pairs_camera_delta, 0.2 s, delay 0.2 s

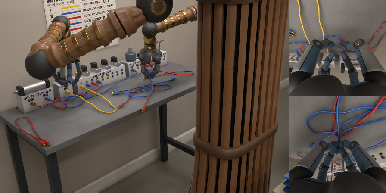R 34 -121 2037, 3 78 63, -75 -40 53, 5, tips 0 -10 180, 13 4 180, 1 14 176, -14 -1 175. L -375 -71 1757, 1 90 43, -4 43 -90, 33, tips 0 26 179, 26 0 179, 0 -27 179, -27 0 179. Base. Camera 766, -4 -92 -40

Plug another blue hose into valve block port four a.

R: position x=-55 y=+3 z=-3 rotation rx=+1.2 ry=-18.9 rz=-7.3 grip=-5 thumb thumb_x=+0 thumb_y=+11 thumb_z=-6 index index_x=-17 index_y=-4 index_z=-9 middle middle_x=-1 middle_y=-8 middle_z=-4 ring ring_x=+6 ring_y=+1 ring_z=-3 | L: position x=+0 y=+0 z=+0 rotation rx=+0.1 ry=+0.0 rz=+0.0 grip=+1 thumb thumb_x=+0 thumb_y=+0 thumb_z=+0 index index_x=+0 index_y=+0 index_z=+0 middle middle_x=+0 middle_y=+0 middle_z=+0 ring ring_x=+0 ring_y=+0 ring_z=+0 | base forward=+0 left=+0 turn_left=+0.0
